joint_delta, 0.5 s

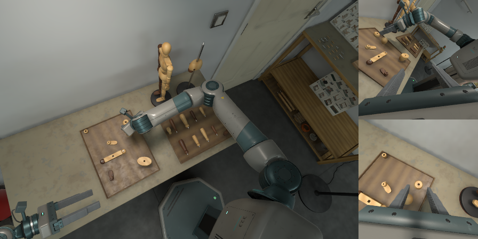R joints 70 36 -84 101 -134 80 76, 711 -190 79, 47 -6 -88, -14 -99 0, 58. L joints 60 38 -52 74 -49 99 -28, 579 165 234, -49 -78 -39, -65 3 76, 94. Torso joints 760. Base. Camera 415 5 1028, 8 -37 -93, -84 -53 14

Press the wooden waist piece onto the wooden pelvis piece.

R469483493421484435459500 B500500500
